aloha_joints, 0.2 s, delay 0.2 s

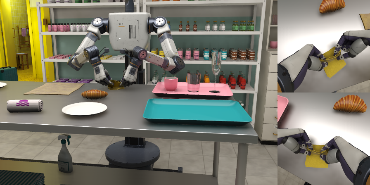R joints 39 21 -41 93 57 -90 58, 502 -28 933, -55 46 -70, 81 8 -58, 0, tips 14 38 124, 21 53 126, 7 44 66, -10 42 58, -22 41 52. L joints 34 23 -39 101 52 -89 70, 490 31 927, -44 -57 -70, -81 -8 58, 0, tips 15 -38 125, 16 -54 126, 7 -44 66, -10 -42 58, -21 -40 52. Torso joints 771. Base. Camera 2134 417 1288, -96 -16 -24, -17 99 -1
[0.585, 0.403, -0.685, 1.765, 0.903, -1.548, 1.229, 0.00, 0.015, -0.038, 0.125, 0.016, -0.054, 0.126, 0.007, -0.044, 0.066, -0.010, -0.042, 0.058, -0.021, -0.040, 0.052, 0.678, 0.365, -0.708, 1.632, 0.999, -1.578, 1.008, 0.00, 0.014, 0.038, 0.124, 0.021, 0.053, 0.126, 0.007, 0.044, 0.066, -0.010, 0.042, 0.058, -0.022, 0.041, 0.052, 0.771, 0.000, 0.000, 0.000]

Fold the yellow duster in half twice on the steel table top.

[0.590, 0.426, -0.700, 1.810, 0.843, -1.527, 1.213, 0.27, 0.015, -0.018, 0.124, 0.015, -0.076, 0.126, 0.007, -0.044, 0.074, -0.010, -0.041, 0.064, -0.022, -0.040, 0.057, 0.680, 0.384, -0.715, 1.671, 0.953, -1.542, 0.982, 0.27, 0.015, 0.019, 0.124, 0.015, 0.075, 0.125, 0.007, 0.044, 0.074, -0.010, 0.041, 0.063, -0.021, 0.039, 0.057, 0.771, 0.000, 0.000, 0.000]
